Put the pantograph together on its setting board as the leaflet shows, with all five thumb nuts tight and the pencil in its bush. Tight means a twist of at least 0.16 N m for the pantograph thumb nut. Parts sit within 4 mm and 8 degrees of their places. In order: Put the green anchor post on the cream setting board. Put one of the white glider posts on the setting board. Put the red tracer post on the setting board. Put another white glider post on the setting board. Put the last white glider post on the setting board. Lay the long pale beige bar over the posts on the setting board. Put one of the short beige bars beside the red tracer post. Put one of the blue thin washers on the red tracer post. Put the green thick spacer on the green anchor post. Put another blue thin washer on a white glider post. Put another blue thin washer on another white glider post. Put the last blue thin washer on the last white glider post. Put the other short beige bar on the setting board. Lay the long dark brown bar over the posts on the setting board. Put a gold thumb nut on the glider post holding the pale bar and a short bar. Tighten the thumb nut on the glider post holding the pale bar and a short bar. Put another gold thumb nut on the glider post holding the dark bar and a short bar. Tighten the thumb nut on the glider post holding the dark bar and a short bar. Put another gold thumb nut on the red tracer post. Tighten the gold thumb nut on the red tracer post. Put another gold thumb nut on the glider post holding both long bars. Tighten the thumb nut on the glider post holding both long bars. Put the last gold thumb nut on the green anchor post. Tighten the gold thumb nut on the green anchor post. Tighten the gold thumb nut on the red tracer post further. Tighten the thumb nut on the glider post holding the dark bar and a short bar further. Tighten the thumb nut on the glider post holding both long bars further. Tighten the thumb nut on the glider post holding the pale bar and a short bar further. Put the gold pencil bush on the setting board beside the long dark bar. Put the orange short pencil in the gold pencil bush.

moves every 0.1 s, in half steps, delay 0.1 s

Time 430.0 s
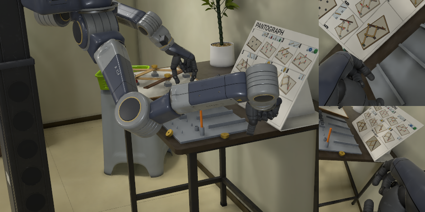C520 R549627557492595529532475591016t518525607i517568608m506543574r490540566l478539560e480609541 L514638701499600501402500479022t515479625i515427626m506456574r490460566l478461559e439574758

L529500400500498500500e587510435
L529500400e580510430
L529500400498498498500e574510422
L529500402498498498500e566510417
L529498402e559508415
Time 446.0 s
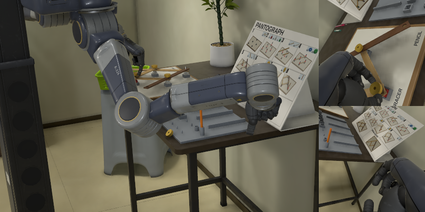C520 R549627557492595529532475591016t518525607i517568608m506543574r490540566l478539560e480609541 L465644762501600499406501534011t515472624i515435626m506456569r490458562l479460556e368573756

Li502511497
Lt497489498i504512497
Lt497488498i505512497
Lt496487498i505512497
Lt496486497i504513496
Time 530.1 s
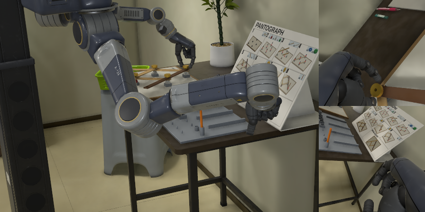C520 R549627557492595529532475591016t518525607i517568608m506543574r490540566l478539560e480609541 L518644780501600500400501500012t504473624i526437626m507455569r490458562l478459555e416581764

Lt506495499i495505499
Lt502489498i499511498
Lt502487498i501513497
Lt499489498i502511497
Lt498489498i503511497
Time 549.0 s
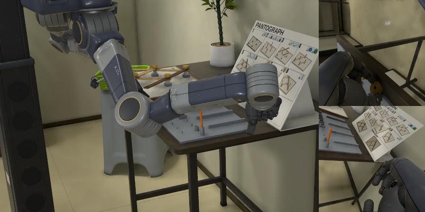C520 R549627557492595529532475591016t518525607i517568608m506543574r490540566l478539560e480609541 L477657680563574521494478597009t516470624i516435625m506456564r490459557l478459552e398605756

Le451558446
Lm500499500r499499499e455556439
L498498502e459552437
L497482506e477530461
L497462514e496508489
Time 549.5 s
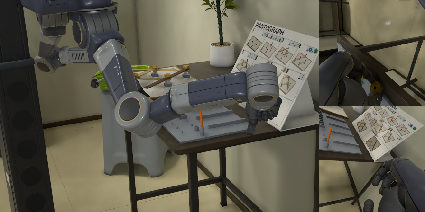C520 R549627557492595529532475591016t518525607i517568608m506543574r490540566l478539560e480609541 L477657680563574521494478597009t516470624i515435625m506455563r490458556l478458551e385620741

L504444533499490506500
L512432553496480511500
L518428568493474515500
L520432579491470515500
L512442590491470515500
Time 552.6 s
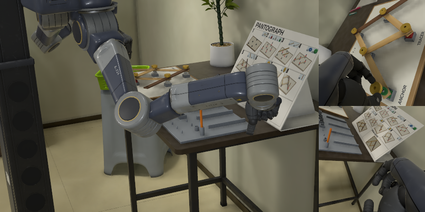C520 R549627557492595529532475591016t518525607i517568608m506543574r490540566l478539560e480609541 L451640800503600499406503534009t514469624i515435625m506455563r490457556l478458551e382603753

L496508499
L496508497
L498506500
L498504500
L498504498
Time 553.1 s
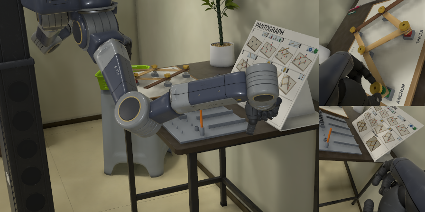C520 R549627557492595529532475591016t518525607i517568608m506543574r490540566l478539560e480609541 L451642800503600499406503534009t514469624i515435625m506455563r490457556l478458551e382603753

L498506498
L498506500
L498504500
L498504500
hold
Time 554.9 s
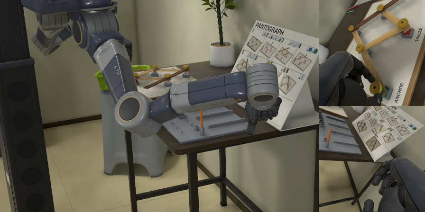C520 R549627557492595529532475591016t518525607i517568608m506543574r490540566l478539560e480609541 L451644800503600499406503534010t516470623i515434625m506455568r490458561l478459555e382604753

Lt497490498i502511498
Lt496489497i503512497r500500501l501500501
Lt496489497i504512496
Lt496487497i505513496m500500501
Lt496486498i504513497
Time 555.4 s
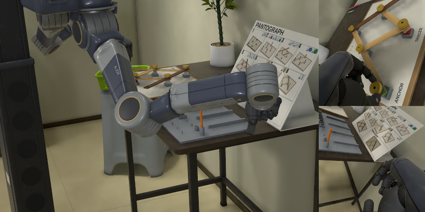C520 R549627557492595529532475591016t518525607i517568608m506543574r490540566l478539560e480609541 L451644799503600499406503534009t512469624i518435625m506455569r490458562l479459556e382604753

Lt498485498i503513497
Li501513497
Lt502486498i500513497
Lt496499500i504502500
Lt495501500i505499500
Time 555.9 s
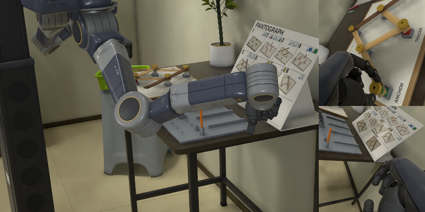C520 R549627557492595529532475591016t518525607i517568608m506543574r490540566l478539560e480609541 L451644799503600499406503534002t503465624i527439625m506455569r490458562l479459556e382604752

Lt497503499i502497499
Lt503506500i497494500
Lt510508500i489492500
Lt515508500i485493500
Lt513504500i488498500
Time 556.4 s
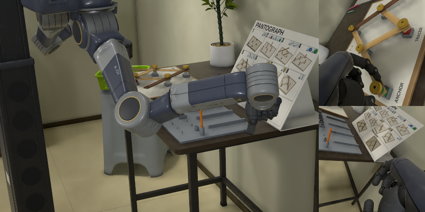C520 R549627557492595529532475591016t518525607i517568608m506543574r490540566l478539560e480609541 L451644800503600499406503534010t503469624i527434625m506455569r490458562l479459556e382604753

Lt508497499i494504499
Lt503490498i499510498
Lt501487498i501513498
Lt499489498i502512498
Lt498490498
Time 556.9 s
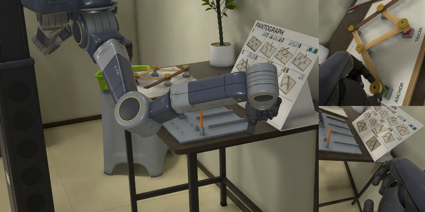C520 R549627557492595529532475591016t518525607i517568608m506543574r490540566l478539560e480609541 L451644800503600499406503534010t515470623i515434625m506455569r490458562l479459556e382604753

Lt497489497i503511496
Lt496489497i504512496
Lt496488497i505512496
Lt496486498i505513497
Lt498486498i504513497
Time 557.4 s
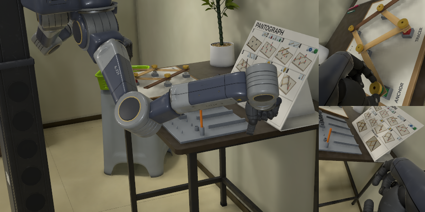C520 R549627557492595529532475591016t518525607i517568608m506543574r490540566l478539560e480609541 L451644800503600499406503534009t510469624i519436625m506455569r490458562l479459556e382604753

Lt499486498i502513497
Lt501486498i500513497
Lt496497500i503503500
Lt496500500i505500500
Lt496502499i504498499
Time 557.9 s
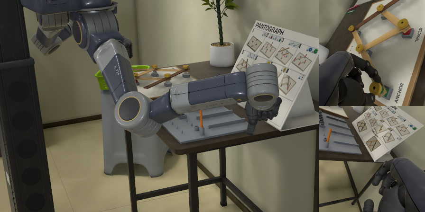C520 R549627557492595529532475591016t518525607i517568608m506543574r490540566l478539560e480609541 L451644799503600499406503534002t501464624i527440625m506455569r490458562l479459556e382604752

Lt501505499i500495499
Lt508508500i492493500
Lt514509500i486493500
Lt515506500i486495500
Lt510500500i492501500
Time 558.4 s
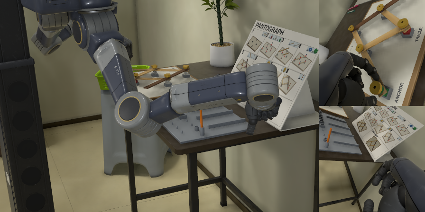C520 R549627557492595529532475591016t518525607i517568608m506543574r490540566l478539560e480609541 L451644800503600499406503534012t506471624i523433625m506455569r490458562l479459556e382604753

Lt505493499i498507499
Lt502488498i501512498
Lt498488498i501512498
hold
Lt497490497i502511497
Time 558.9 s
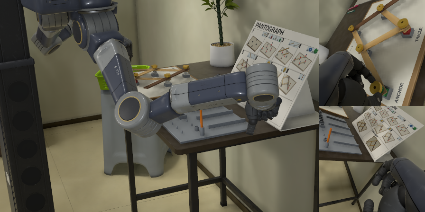C520 R549627557492595529532475591016t518525607i517568608m506543574r490540566l478539560e480609541 L451644800503600499406503534010t516470624i515434625m506455569r490458562l479459556e382604753

Lt497489497i504512497
Lt496488497i505512496
Lt496487498i506513497
Lt496486498
Lt498485498i503514497
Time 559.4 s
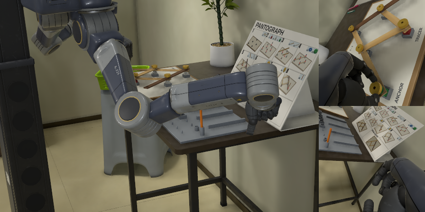C520 R549627557492595529532475591016t518525607i517568608m506543574r490540566l478539560e480609541 L451644800503600499406503534009t510469624i519435625m506455569r490458562l479459556e382604753

hold
Lt496496499i503504499
Lt496500499i504501499
Lt496501500i505499500
Lt499503500i502497500
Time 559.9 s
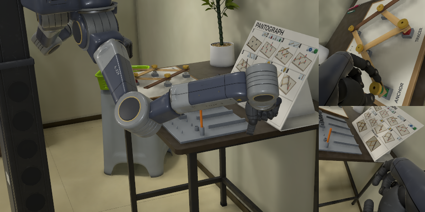C520 R549627557492595529532475591016t518525607i517568608m506543574r490540566l478539560e480609541 L451644799503600499406503534002t500464624i528439625m506455569r490458562l479459556e382604752

Lt505507500i495494500
L498500498t512508500i488492500
Lt516507500i485494500
Lt512502500i489498500
Lt506496499i495505499
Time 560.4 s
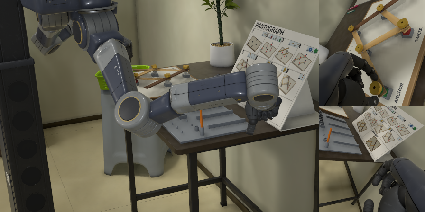C520 R549627557492595529532475591016t518525607i517568608m506543574r490540566l478539560e480609541 L451644799503600499406503534014t510472624i520431625m506455569r490458562l479459556e382605752

Lt502490498i500511498
Lt501488498i502513498
Lt498489498
Li502511497
Lt497489497i503511496
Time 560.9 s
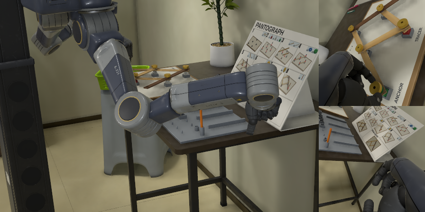C520 R549627557492595529532475591016t518525607i517568608m506543574r490540566l478539560e480609541 L451644799503600499406503534010t516470624i516435625m506455569r490458562l479459556e382605752

Lt496488497i504512496
Lt496487497i505512497
Lt496486498i504513497
Lt498486498i503513497
Lt500486498i502513497
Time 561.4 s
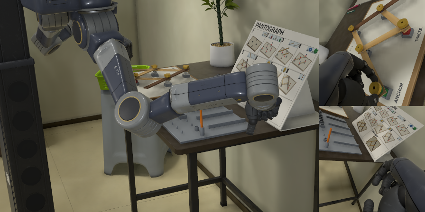C520 R549627557492595529532475591016t518525607i517568608m506543574r490540566l478539560e480609541 L451644799503600499406503534007t507468624i522436625m506455569r490458562l479459556e382605752

Lt501486498i500513497
Lt496498500i503502500
Lt495501500i504499500
Lt497503499i504498499
Lt502505499i498495499
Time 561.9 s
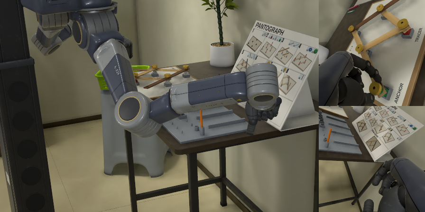C520 R549627557492595529532475591016t518525607i517568608m506543574r490540566l478539560e480609541 L451644799503600499406503534002t500465624i529440625m506455569r490458562l479459556e382605752

Lt509508500i491492500
Lt515508500i486492500
Lt515504500i488496500
Lt509499499i493502499
Lt504492499i498509499
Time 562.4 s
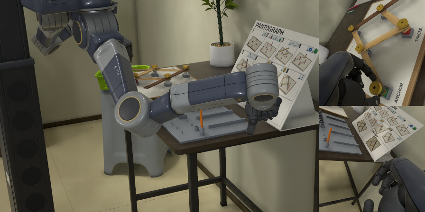C520 R549627557492595529532475591016t518525607i517568608m506543574r490540566l478539560e480609541 L451644799503600499406503534014t510472624i520431625m506455569r490458562l479459556e382605752

Lt501488498i501513498
Lt498489498i501512498
hold
Lt497489497i503511497
Lt497489497i504511497
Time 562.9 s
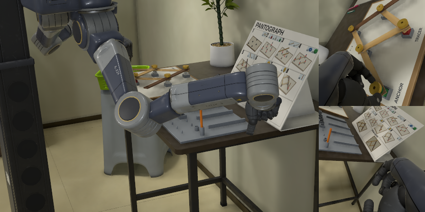C520 R549627557492595529532475591016t518525607i517568608m506543574r490540566l478539560e480609541 L451644799503600499406503534010t514470624i515435625m506455569r490458562l479459556e382605752

Lt496488498i505512497
Lt496487498i505513497
Lt496486498i504513497
Lt498485498i503514497
hold
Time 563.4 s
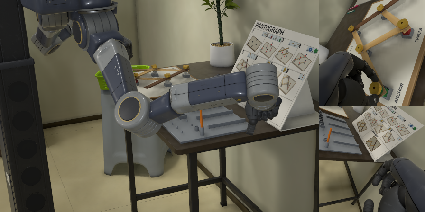C520 R549627557492595529532475591016t518525607i517568608m506543574r490540566l478539560e480609541 L451644799503600499406503534007t506468624i523437625m506455569r490458562l479459556e382605752

Lt497497500i503503500
Lt496500500i504500500
Lt496501499i505499499
Lt500504499i501496499
Lt507507500i494493500
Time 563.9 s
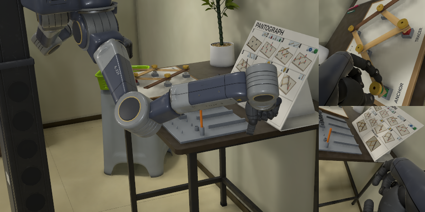C520 R549627557492595529532475591016t518525607i517568608m506543574r490540566l478539560e480609541 L451644799503600499406503534002t499465624i530440625m506455569r490458562l479459556e382605752

Lt513509500i487492500
Lt515506500i485494500
Lt510501500i490499500
Lt505494499i496506499
Lt502489498i501512498
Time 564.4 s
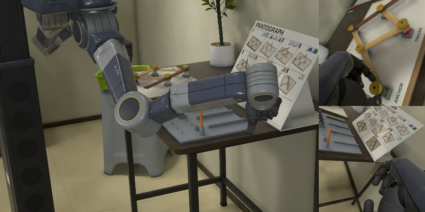C520 R549627557492595529532475591016t518525607i517568608m506543574r490540566l478539560e480609541 L451644799503600499406503534015t514473624i516431625m506455569r490458562l479459556e382605752

Lt501488498i501513498
Lt499490498i502511498
Lt497490497i502511497
Lt497489497i504511497
Lt496488497i505512496
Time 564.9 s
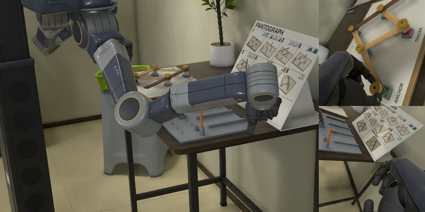C520 R549627557492595529532475591016t518525607i517568608m506543574r490540566l478539560e480609541 L451644799503600499406503534010t514469624i516435625m506455569r490458562l479459556e382605752

Lt496487498i505512497
Lt496486498i504513497
Lt498486498i503513497
Lt500486498i501513497
Lt502487498i500513497
